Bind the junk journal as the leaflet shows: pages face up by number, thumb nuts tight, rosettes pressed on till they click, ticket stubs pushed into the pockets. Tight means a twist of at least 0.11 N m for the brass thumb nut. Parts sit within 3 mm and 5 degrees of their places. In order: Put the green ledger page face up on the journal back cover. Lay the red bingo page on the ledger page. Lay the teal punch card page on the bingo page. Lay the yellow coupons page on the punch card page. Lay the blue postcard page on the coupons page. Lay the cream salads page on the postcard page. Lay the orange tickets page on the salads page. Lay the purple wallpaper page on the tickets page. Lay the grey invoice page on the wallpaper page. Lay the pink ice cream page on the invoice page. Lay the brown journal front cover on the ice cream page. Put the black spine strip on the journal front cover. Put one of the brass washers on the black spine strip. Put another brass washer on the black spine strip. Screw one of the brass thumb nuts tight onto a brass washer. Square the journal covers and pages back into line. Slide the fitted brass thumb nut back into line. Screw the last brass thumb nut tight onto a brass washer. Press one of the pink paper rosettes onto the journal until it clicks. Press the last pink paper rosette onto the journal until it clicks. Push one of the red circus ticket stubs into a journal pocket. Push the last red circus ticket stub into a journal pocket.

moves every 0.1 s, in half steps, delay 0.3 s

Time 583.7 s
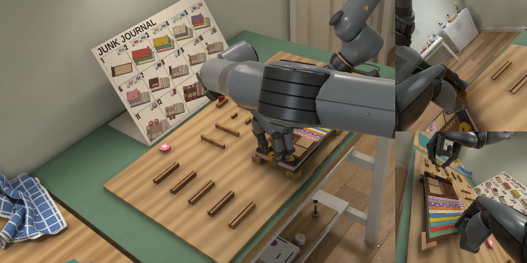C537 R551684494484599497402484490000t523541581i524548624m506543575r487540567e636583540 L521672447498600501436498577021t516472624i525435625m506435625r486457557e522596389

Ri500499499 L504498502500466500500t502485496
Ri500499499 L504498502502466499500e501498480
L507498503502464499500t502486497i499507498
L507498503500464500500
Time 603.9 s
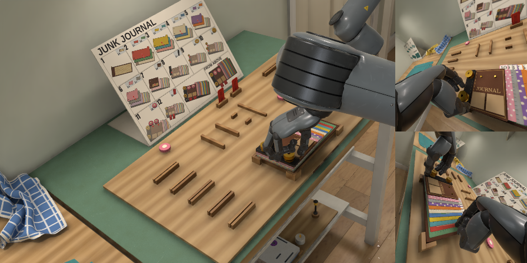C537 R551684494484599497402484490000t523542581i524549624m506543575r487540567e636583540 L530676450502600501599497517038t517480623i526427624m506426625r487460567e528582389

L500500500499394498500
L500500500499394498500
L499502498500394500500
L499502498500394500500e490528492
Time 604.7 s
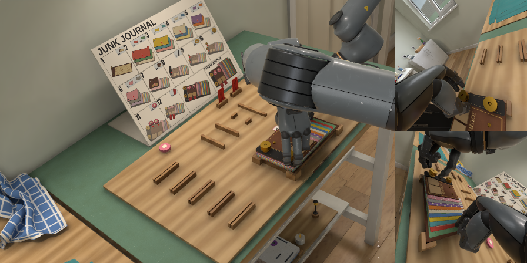C537 R551684494484599497402484490000t523542581i524549624m506543575r487540567e636583540 L531677452499600502479498598038t517480623i526427624m506426625r487460567e524596398

L501500497500394500500e494506431
L502500499500394500500
L503500501503392501500
L502502499503392501500
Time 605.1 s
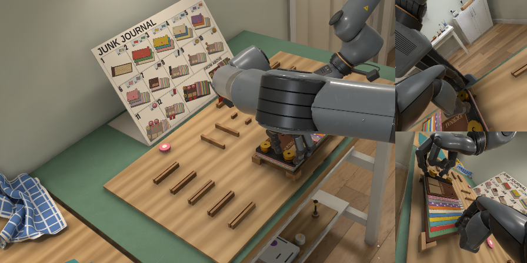C537 R551684494484599497402484490000t523542581i524549624m506543575r487540567e636583540 L530677452498600500415498553038t517480623i526426624m506426625r487460567e521600386

L502500499503394501500e522488408
L502500499503394501500
L501500502503394501500
L501500502503396501500
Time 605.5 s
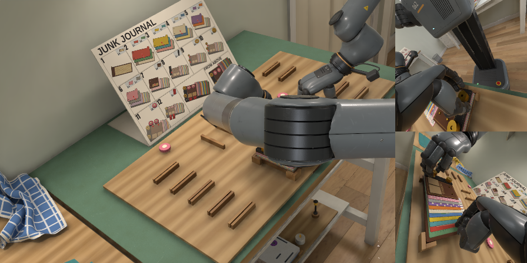C537 R551684494484599497402484490000t523542581i524549624m506543575r487540567e636583540 L530677452497600498403497475038t517480623i526426624m506426625r487460567e524599367

L503498501503416501500
L503498501503440501500
L501498502503468501500
hold
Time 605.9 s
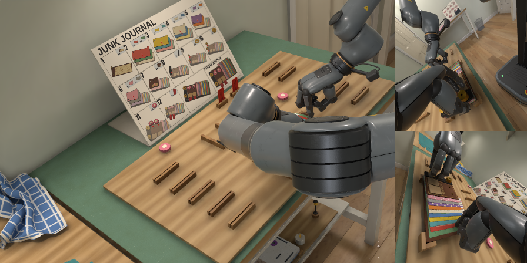C537 R551684494484599497402484490000t523542581i524549624m506543575r487540567e636583540 L529677452499600497449497414038t517480623i526426624m506426625r487460567e531595352

hold
hold
Lt500494500i500505500m500506500
Lt500489500i499510500m500511500
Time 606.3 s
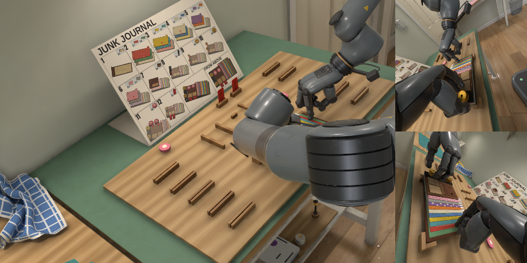C537 R551684494484599497402484490000t523542581i524549624m506543575r487540567e636583540 L529676452500600498467498406038t517480623i526426624m506426625r487460567e532594350

Lt500495499i500502500m500502499
Lt500499500i500501500m500501500
Lt500496500i500504500m500503500
Lt500497500i500505500m500504500
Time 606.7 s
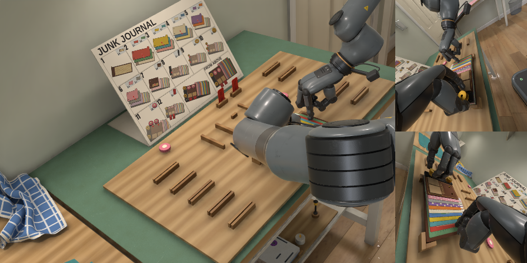C537 R551684494484599497402484490000t523542581i524549624m506543575r487540567e636583540 L529676452500600498467498406024t517474624i525433625m506434625r487460567e532594350

Lt500496500i500505500m500504500
Lt501495499m500502499
Lt501487497i500506498m500506498r500500498
L500502500t500497500i500501500m500501500r500500501
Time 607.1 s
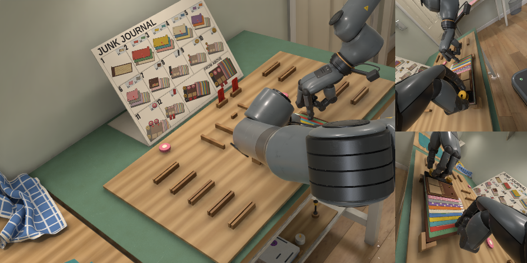C537 R551684494484599497402484490000t523542581i524549624m506543575r487540567e636583540 L529676452500600498467498406022t517474624i525435625m506436625r487460566e532594350

Lt501491498i500505499m500504499r500500499
Lt502483496i499509498m500507498r500500497
Lt500496500i500502500m500502500r500500501
Lt501492498i500504499m500503499r500500501
Lt501484496i499507498m500507498r500500499
Lt502481495i499509497m500509497
Lt502482495m500508497r500500497
Lt502483496i499508498m500507497r500500497
Lt501484496i499507498r500500497
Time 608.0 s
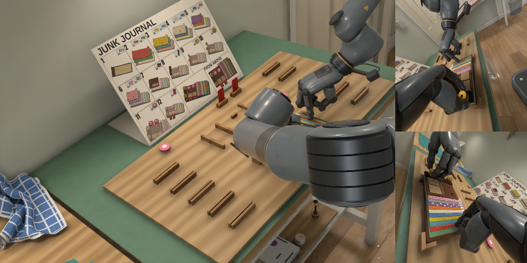C537 R551684494484599497402484490000t523542581i524549624m506543575r487540567e636583540 L529676452500600498467498406021t516474624i525436625m506436625r487460565e532594350

Lr500500497
Lt501485496r500500497
L500502500500504500500m500506498
L500502500498512501500r500499498
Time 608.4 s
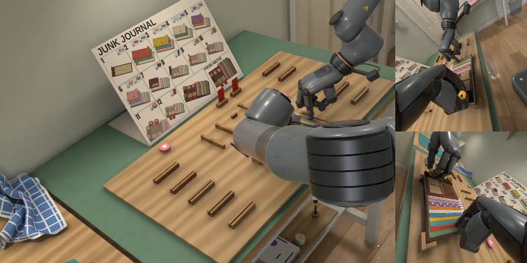C537 R551684494484599497402484490000t523542581i524549624m506543575r487540567e636583540 L529676452500600498467498406021t516474624i525436625m506436625r487460560e532594350

L500502500498524501500r500499498
L500502500500534500500t500496500i500501500m500501500r500500508
L499502498500544500500t501493499i500503499m500503499e484508526
L499502498500556500500t501488497i500506498m500505498r500500505
